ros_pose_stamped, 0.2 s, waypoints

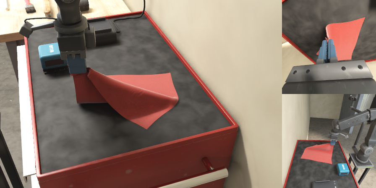R 317 -37 1078, 0 0 -100, 19 98 0, 3. Camera 266 -672 1493, 24 74 -63, 95 -31 -1
pose: {position: {x: 0.3174, y: -0.0367, z: 1.0781}, orientation: {x: 0.098, y: 0.995, z: -0.001, w: 0.001}}
gripper: {position: 0.0026}

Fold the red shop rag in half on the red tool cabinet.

pose: {position: {x: 0.3222, y: 0.0002, z: 1.0622}, orientation: {x: 0.097, y: 0.995, z: 0.000, w: 0.000}}
gripper: {position: 0.0050}
